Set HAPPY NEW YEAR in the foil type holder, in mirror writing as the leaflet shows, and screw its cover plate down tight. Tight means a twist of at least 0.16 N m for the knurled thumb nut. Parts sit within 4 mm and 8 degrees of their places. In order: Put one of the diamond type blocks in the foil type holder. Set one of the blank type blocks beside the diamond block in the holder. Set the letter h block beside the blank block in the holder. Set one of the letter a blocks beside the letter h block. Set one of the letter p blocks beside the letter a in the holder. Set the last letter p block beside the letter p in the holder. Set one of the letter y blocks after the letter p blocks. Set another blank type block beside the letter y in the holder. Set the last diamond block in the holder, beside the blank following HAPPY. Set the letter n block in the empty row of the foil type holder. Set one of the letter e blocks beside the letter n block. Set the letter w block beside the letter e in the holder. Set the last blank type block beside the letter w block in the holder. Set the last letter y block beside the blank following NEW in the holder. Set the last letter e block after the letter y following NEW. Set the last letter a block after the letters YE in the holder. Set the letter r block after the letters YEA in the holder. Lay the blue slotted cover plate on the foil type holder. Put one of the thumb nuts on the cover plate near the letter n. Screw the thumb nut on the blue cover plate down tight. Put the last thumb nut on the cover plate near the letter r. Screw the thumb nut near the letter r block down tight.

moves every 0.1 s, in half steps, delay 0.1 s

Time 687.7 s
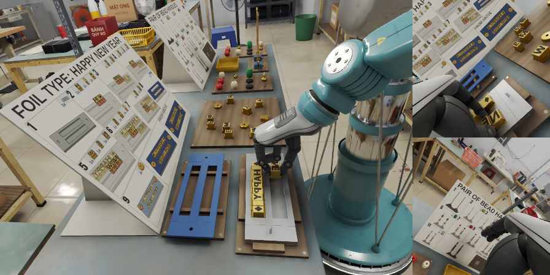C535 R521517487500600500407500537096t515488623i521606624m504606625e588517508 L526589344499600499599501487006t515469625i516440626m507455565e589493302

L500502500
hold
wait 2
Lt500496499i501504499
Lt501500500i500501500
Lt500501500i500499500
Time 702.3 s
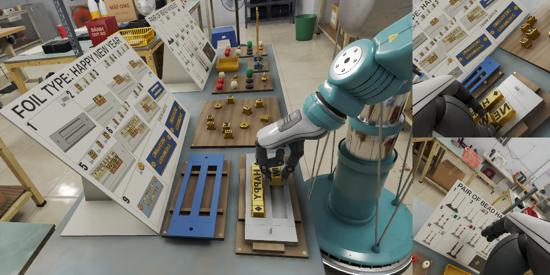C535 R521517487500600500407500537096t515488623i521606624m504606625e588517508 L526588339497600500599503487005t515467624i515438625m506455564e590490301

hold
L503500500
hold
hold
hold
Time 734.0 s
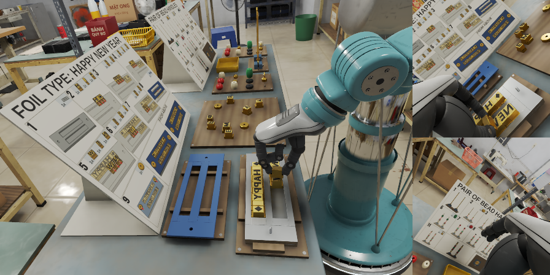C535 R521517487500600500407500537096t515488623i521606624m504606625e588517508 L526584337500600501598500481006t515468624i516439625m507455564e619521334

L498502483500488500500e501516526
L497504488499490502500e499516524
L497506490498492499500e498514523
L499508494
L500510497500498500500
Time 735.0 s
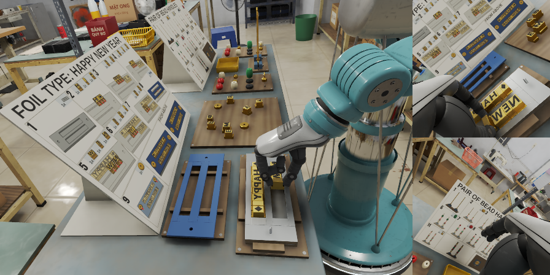C535 R521517487500600500407500537096t515488623i521606624m504606625e588517508 L525588334500600500599500489006t515468624i516439625m507455564e618525340

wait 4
L499502502501498498500
L498502503502498497500
hold
hold
Lt502493498
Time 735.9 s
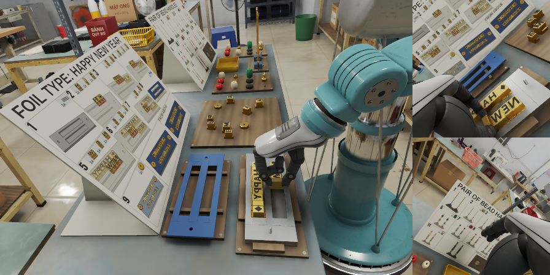C535 R521517487500600500407500537096t515488623i521606624m504606625e588517508 L525588335501600501599499490006t515468624i516439625m507455564e617525341

hold
hold
hold
hold
hold
L499502502
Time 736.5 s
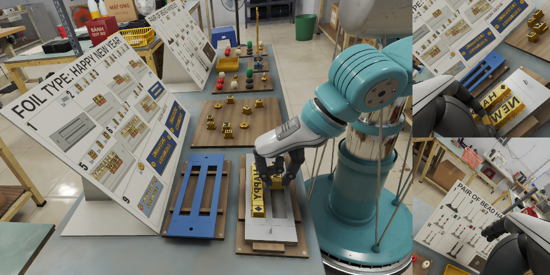C535 R521517487500600500407500537096t515488623i521606624m504606625e588517508 L525588335501600501599499490006t516468624i516439625m507455564e617525340

L499504502
L499504502
L500504503t500494498
L500504500
L500500500
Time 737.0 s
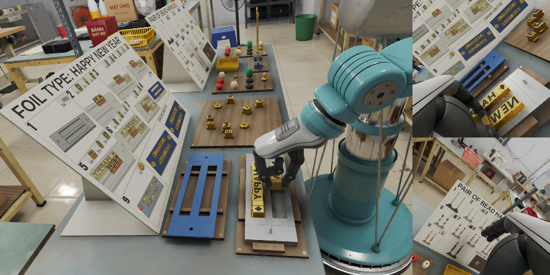C535 R521517487500600500407500537096t515488623i521606624m504606625e588517508 L525589335501600501599499490006t515468624i516439625m507455564e617526341

hold
hold
hold
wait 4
L501500498
hold
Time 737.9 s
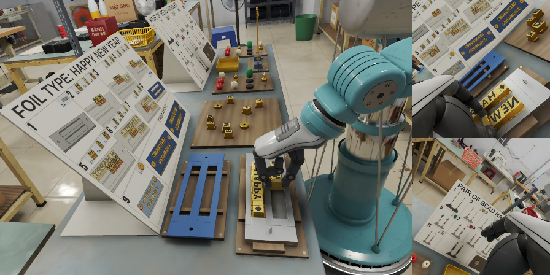C535 R521517487500600500407500537096t515488623i521606624m504606625e588517508 L525589335501600501599499490006t515468624i516439625m507455564e617526341

L501502498
L501504498
L500504500
L500502500
hold
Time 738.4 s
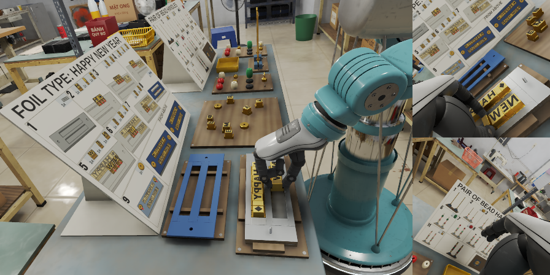C535 R521517487500600500407500537096t515488623i521606624m504606625e588517508 L525589334501600501599499490006t515468624i516439625m507455564e617526341

hold
hold
hold
L499502502
hold
hold
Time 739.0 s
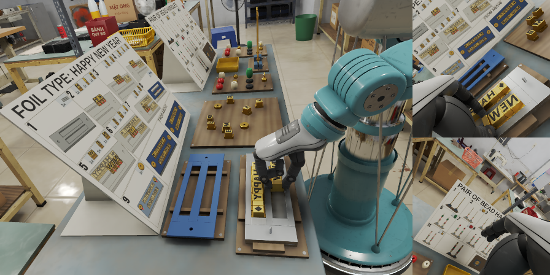C535 R521517487500600500407500537096t515488623i521606624m504606625e588517508 L525590335501600501599499490006t515468624i516439625m507455564e617526341

hold
Lt501497499i500503499
Lt500499500i500501500
Lt500501500i500499500
Lt500502500i500498500
hold
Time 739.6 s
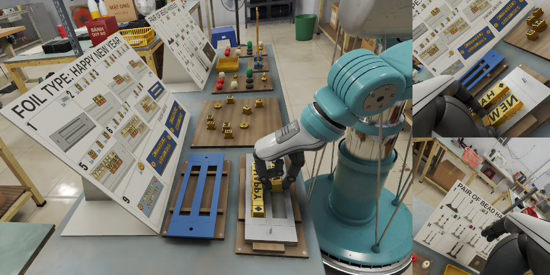C535 R521517487500600500407500537096t515488623i521606624m504606625e588517508 L525590335501600501599499490008t515470624i515438625m507455564e617526341

hold
Li500499500m500500501
Li500498500m500502503
Lm500502505
Lm500502505
Lm499499506
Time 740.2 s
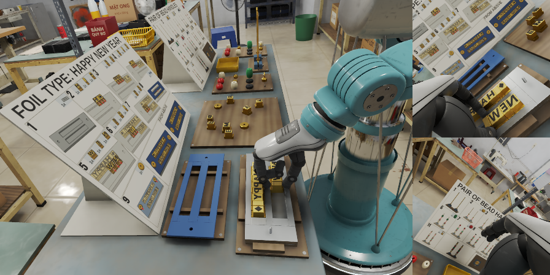C535 R521517487500600500407500537096t515488623i521606624m504606625e588517508 L525590335501600501599499490009t515470624i516435625m507458569e617526341

hold
Lm500499502
L500496500m500500501
L500492500i499500500
L502488501
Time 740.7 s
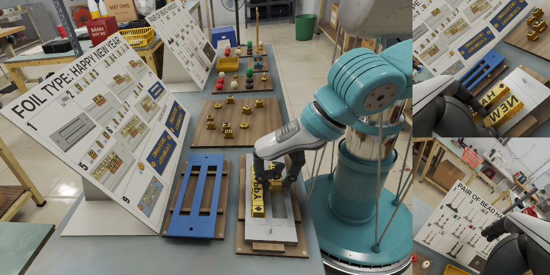C535 R521517487500600500407500537096t515488623i521606624m504606625e588517508 L525589335501600501599499490010t515470624i515435625m506457573e617526341

L502484501t500501501m500500501
L502480501
L500478500
L499480502500504500500
L500484507500510500500
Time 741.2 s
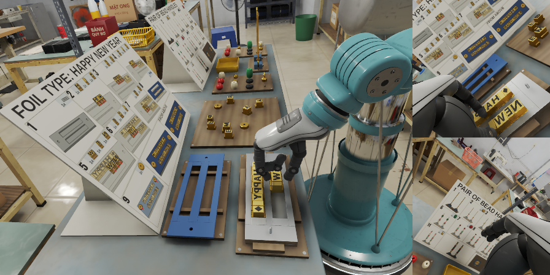C535 R521517487500600500407500537096t515488623i521606624m504606625e588517508 L525584335501600501599499489011t515471625i515435625m506457574e618525340

L499490514500516500500
L500496523502522501500t500502500i500498500
L501498528502528501500e494496485
L503498532500532500500e492498491
L502498534500534500500e488496486
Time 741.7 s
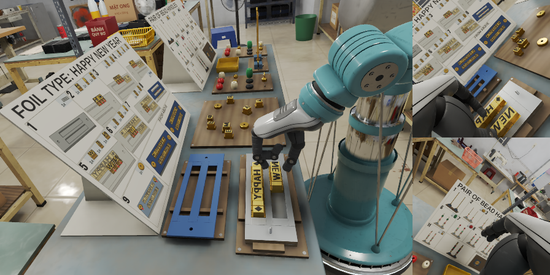C535 R521517487500600500407500537096t515488623i521606624m504606625e588517508 L525582340501600501596499471013t515473625i515433625m506457574e618523337

L500500533502534501500e485492476
L503502532503534500500
L502500534500532500500
L502500534500532500500
L499500534502534501500
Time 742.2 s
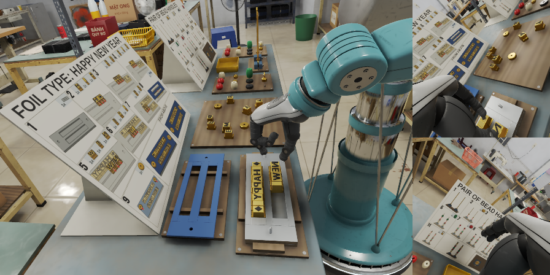C535 R521517487500600500407500537096t515488623i521606624m504606625e588517508 L526582349501600501582500443014t515473625i515433625m506457574e614522332

L500500533502534501500e473490470
L503500532500532500500e471486466
L504500531501532498500e472488471
L504500531501532498500e469492482
L502500531500534500500
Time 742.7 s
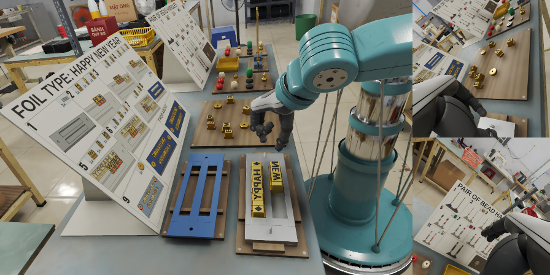C535 R521517487500600500407500537096t515488623i521606624m504606625e588517508 L526582358501600501561500421014t515473625i515433625m506457574e607519325

L500500533502534501500
L502498534502532501500
L503498532500532500500
L503498532500534500500
L500500530500534500500
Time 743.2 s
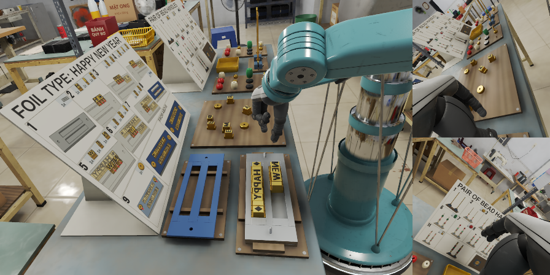C535 R521517487500600500407500537096t515488623i521606624m504606625e588517508 L527582367501600501534500406014t515473625i515433625m506457574e599519322

L500500530500532500500
L502502531501532498500
L502502531502532501500
L502500531502534501500
L502498531500534500500
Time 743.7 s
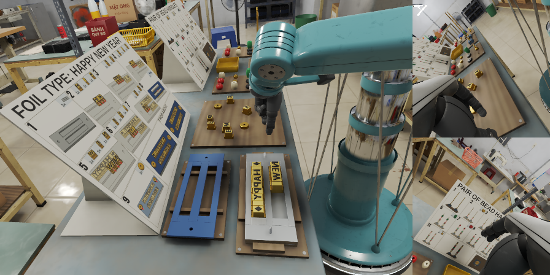C535 R521517487500600500407500537096t515488623i521606624m504606625e588517508 L527582376501600501501501400014t515473625i515433625m506457574e587520322

L500498530500532500500
L502500531500532500500
L502500534500532500500
L502500534500534500500
L502500534500534500500
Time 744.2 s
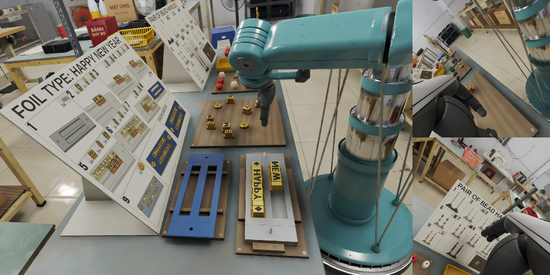C535 R521517487500600500407500537096t515488623i521606624m504606625e588517508 L528582384501600500474501404014t515473625i515433625m506457574e578521325

L500500533500532500500
L500500533500532500500
L499500532500532500500
L499498534500532500500
L501500536500534500500
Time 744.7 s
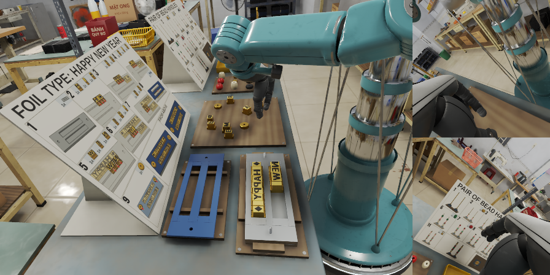C535 R521517487500600500407500537096t515488623i521606624m504606625e588517508 L528582393500600500443500418014t515473625i515433625m506457574e566523333

L502500534500534500500
L503500532500532500500
L503500532500532500500
L503500532500532500500
L503500532500534500500
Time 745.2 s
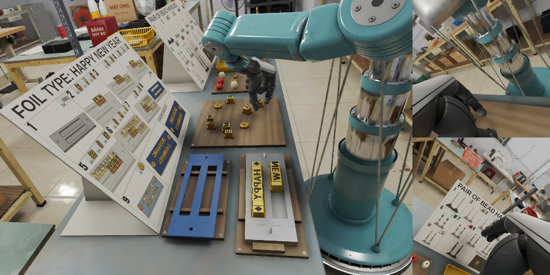C535 R521517487500600500407500537096t515488623i521606624m504606625e588517508 L529582402500600500421500439014t515473625i515433625m506457574e557524343

L500498533500534500500
L499498534500532500500
L502500534500532500500
L503502532500532500500
L503500532500534500500
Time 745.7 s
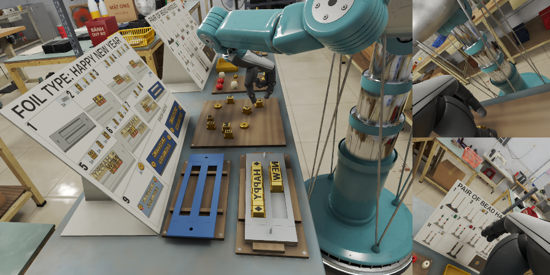C535 R521517487500600500407500537096t515488623i521606624m504606625e588517508 L529582411500600500406500465014t515473625i515433625m506457574e550524354

L503500532500534500500
L502498534500532500500
L502498531500530500500e470486537
L502502527500526500500e470484530
L501510518500520500500
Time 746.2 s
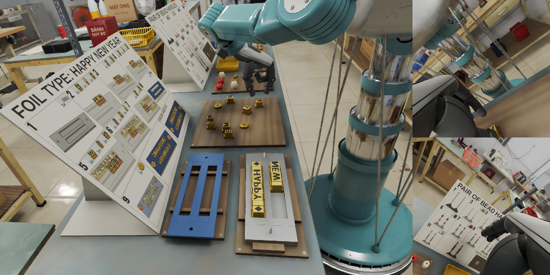C535 R521517487500600500407500537096t515488623i521606624m504606625e588517508 L530582419500600500400500491014t515473625i515433625m506457574e544523363

L503516512500514500500
L502520507500508500500
L500522503
L500518500
hold
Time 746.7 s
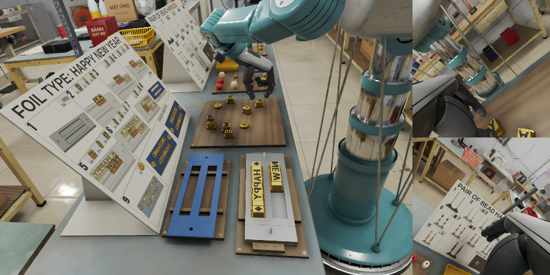C535 R521517487500600500407500537096t515488623i521606624m504606625e588517508 L530587421501600500400501501014t515473625i515433625m506457574e542522369

hold
L500500500
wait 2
L497502500500502500500
L497506500
L499510502500502500500
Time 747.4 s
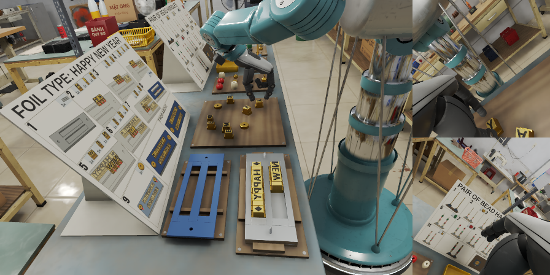C535 R521517487500600500407500537096t515488623i521606624m504606625e588517508 L530588421501600500400501501014t515473625i515433625m506457574e542522370

L499512502
L499512502
L499510502
L499508502
L498506499
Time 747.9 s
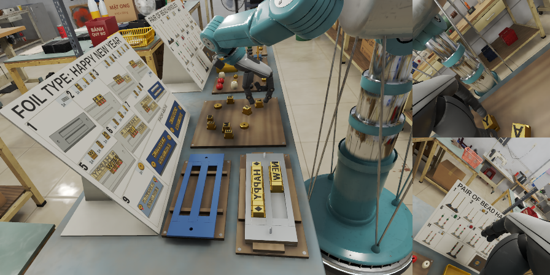C535 R521517487500600500407500537096t515488623i521606624m504606625e588517508 L530591421501600500400501502014t515473625i515433625m506457574e542522371

hold
hold
Lt500496500i500503500
Lt500493500i500505500
Li500505500
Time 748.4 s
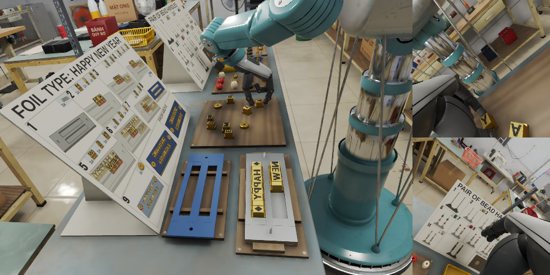C535 R521517487500600500407500537096t515488623i521606624m504606625e588517508 L530591421501600500400501502011t515471625i515435626m506457574e542522371

Lt500494500i500506500
Lt500498499i500502499
Lt501495498i501505498m500500499
Lt501492497i501507497m500500497
Li501507498
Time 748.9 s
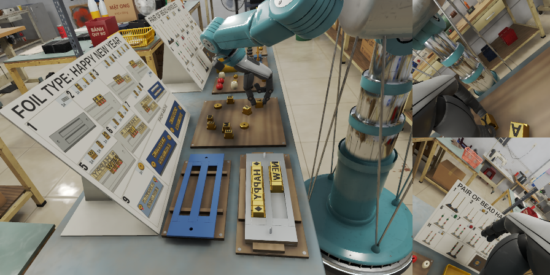C535 R521517487500600500407500537096t515488623i521606624m504606625e588517508 L530592421501600500400501502005t515467624i515438625m506457573e542522371

Lm500500497
Lm500500497
Lt501494498m500500497
hold
Lm500500497
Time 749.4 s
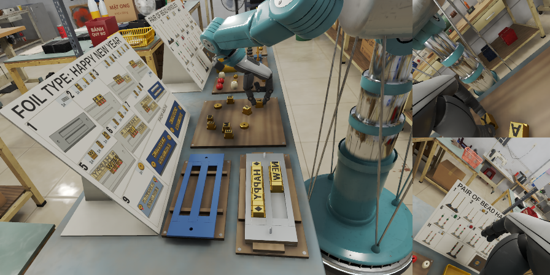C535 R521517487500600500407500537096t515488623i521606624m504606625e588517508 L530592421501600500400501502005t515467624i515438625m507456568e542522371

hold
L500498500
Lm500499498
L500496500
L500492500
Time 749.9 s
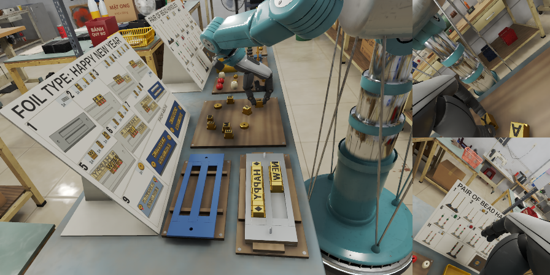C535 R521517487500600500407500537096t515488623i521606624m504606625e588517508 L530591421501600500400501502005t515467624i515438625m507456565e542522371

L498490499
L498492499
L500492500
L500490500
L500490500
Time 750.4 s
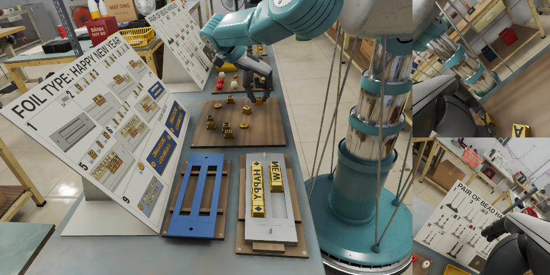C535 R521517487500600500407500537096t515488623i521606624m504606625e588517508 L530589421500600500400500502006t515467624i515438625m507455565e542522370

L500490500
L500492500
L500492500
L500490500
L501490498
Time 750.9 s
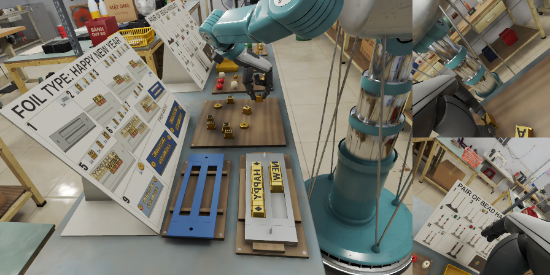C535 R521517487500600500407500537096t515488623i521606624m504606625e588517508 L530586421500600500400500502006t515467624i515438625m507455565e542521369

L501492496500496500500
L500494493500492500500
L500494490500490500500
L500496487500488500500
L500498487500488500500
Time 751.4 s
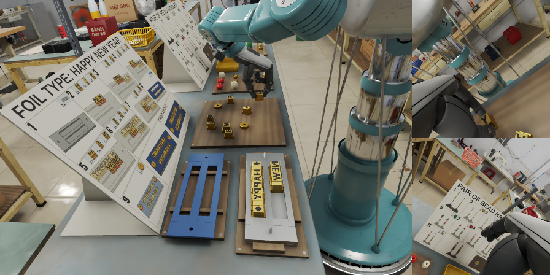C535 R521517487500600500407500537096t515488623i521606624m504606625e588517508 L529585419500600500400500495005t515467624i515438625m507455565e542522365

L500498487500488500500
L500498487500486500500
L500500487500486500500
L500500487500488500500
L498500486500488500500
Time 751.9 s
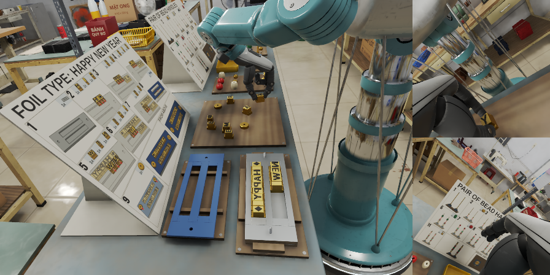C535 R521517487500600500407500537096t515488623i521606624m504606625e588517508 L529584416500600500401500484005t515467624i515438625m507455565e544522361

L498500486500486500500
L500500487500486500500
L500500487500488500500
L500500487500488500500
L500500487500486500500
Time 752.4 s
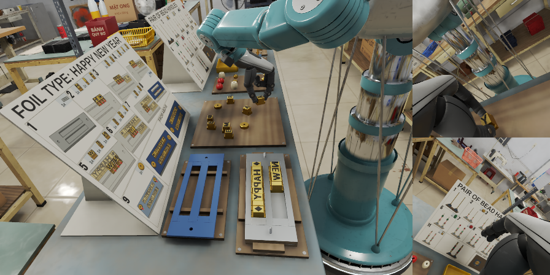C535 R521517487500600500407500537096t515488623i521606624m504606625e588517508 L529584412500600500404500471005t515467624i515438625m507455565e546522354

L498498486500486500500
L499498484500486500500
L498500486500488500500t500494499
L498500486500488500500
L498498486501486498500
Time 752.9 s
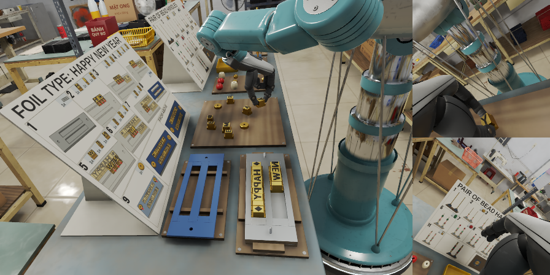C535 R521517487500600500407500537096t515488623i521606624m504606625e588517508 L529584408500600500408500460006t515467624i515438625m507455565e548522349

L501498486500486500500
L501500486500488500500
L501502486500488500500e516504485
L500500487500486500500
L501500488500486500500
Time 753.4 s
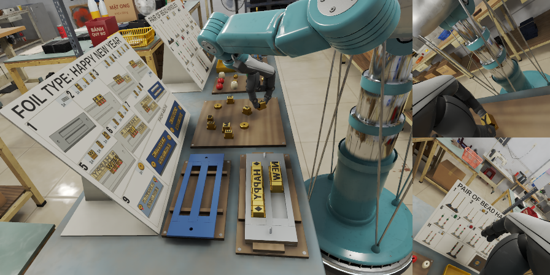C535 R521517487500600500407500537096t515488623i521606624m504606625e588517508 L529584405500600500414500449006t515467625i515438625m507455565e551522344

L500500487500486500500
L500500487500488500500
L500500487500488500500
L501500486500486500500
L502500487500486500500
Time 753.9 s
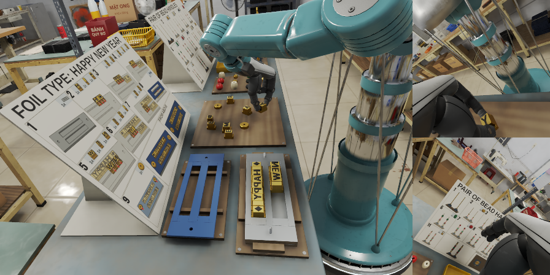C535 R521517487500600500407500537096t515488623i521606624m504606625e588517508 L529584401500600500421500438006t515467625i515438625m507455565e554522340

L501500486500488500500
L500500487500488500500
L500502487500486500500
L498502486500486500500
L498500489500488500500
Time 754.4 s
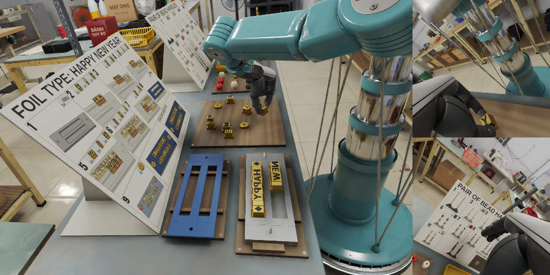C535 R521517487500600500407500537096t515488623i521606624m504606625e588517508 L528584397500600500430500429006t515467625i515438625m507455565e557521335

L499500492500492500500
L499500494500494500500
L499500494500496500500
hold
hold
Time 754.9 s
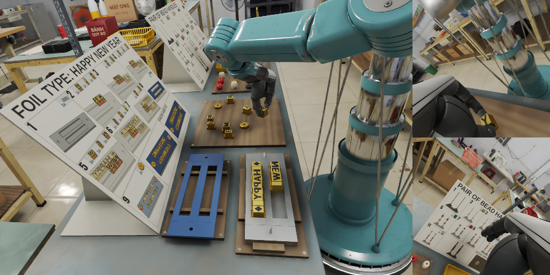C535 R521517487500600500407500537096t515488623i521606624m504606625e588517508 L528584396500600500433500426006t515467625i515438625m507455565e559520333

hold
L498498499500498500500
L498498496500496500500
L499500494500494500500
L500500493500492500500
L500500490500490500500
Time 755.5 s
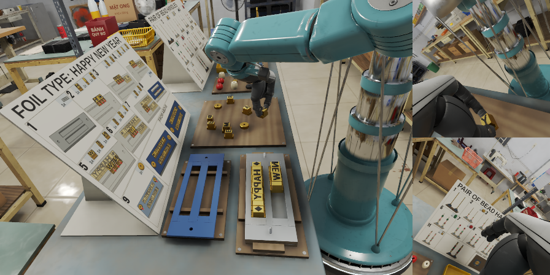C535 R521517487500600500407500537096t515488623i521606624m504606625e588517508 L528584395500600500436500423006t515467625i515438625m507455565e560520332

L500500487500488500500
L501500486500488500500
L501500486500486500500
L500500487500486500500
L500502487500488500500
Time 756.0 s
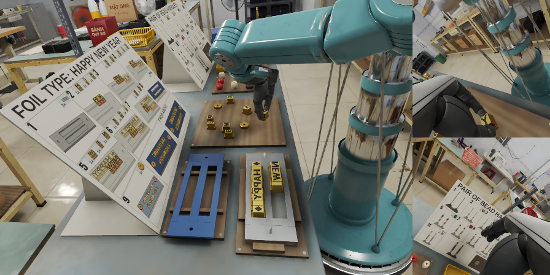C535 R521517487500600500407500537096t515488623i521606624m504606625e588517508 L528584391500600500445500416006t515467625i515438625m507455565e562519329

L500502487500488500500
L501500486500486500500
L500498487502486501500
L501500488500486500500
L501500488500488500500
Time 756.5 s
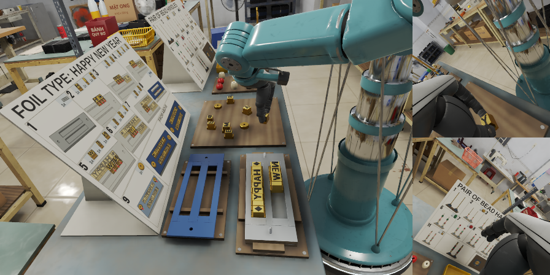C535 R521517487500600500407500537096t515488623i521606624m504606625e588517508 L528584388500600500457500410006t515467625i515438625m507455565e566517324

L501500486500488500500
L499500484500486500500
L495498486500486500500
L498498489500488500500
L500498487500488500500
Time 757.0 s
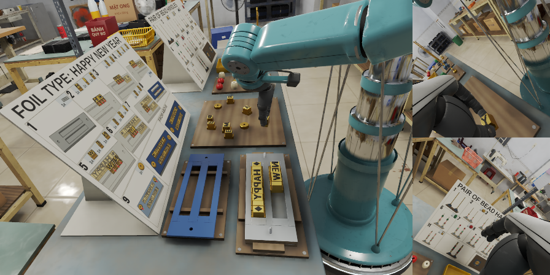C535 R521517487500600500407500537096t515488623i521606624m504606625e588517508 L528584384500600500468500405006t515467625i515438625m507455565e569515321

L501500486500486500500
L498500486500486500500
L498500486500488500500
L496502485500488500500
L498500486500486500500
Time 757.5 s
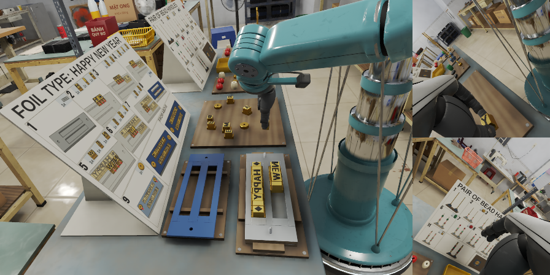C535 R521517487500600500407500537096t515488623i521606624m504606625e588517508 L527584380500600500479500402006t515467625i515438625m507455565e573513318

L501498488500486500500
L501498488500486500500
L501500486500488500500
L498500486500488500500
L500500487500486500500
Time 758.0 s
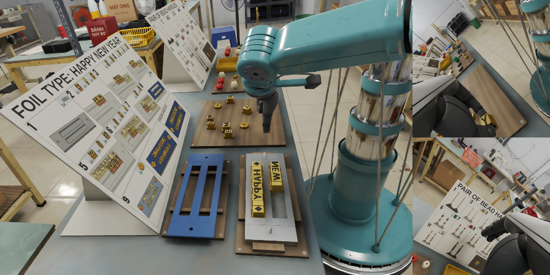C535 R521517487500600500407500537096t515488623i521606624m504606625e588517508 L527584377501600500492500400006t515467625i515438625m507455565e576512315

L500500487500486500500e521500496
L501500488500488500500e520500497
L500500487500488500500
L498498486499486502500
L498500486500486500500
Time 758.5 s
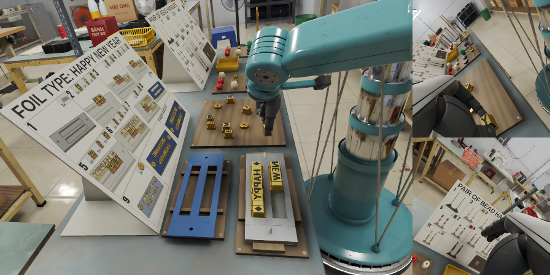C535 R521517487500600500407500537096t515488623i521606624m504606625e588517508 L527584374500600500503500400006t515467625i515438625m507455565e580511314

L498500486500486500500
L499500484500486500500
L499500484500488500500
L498500486500488500500
L500500487500486500500
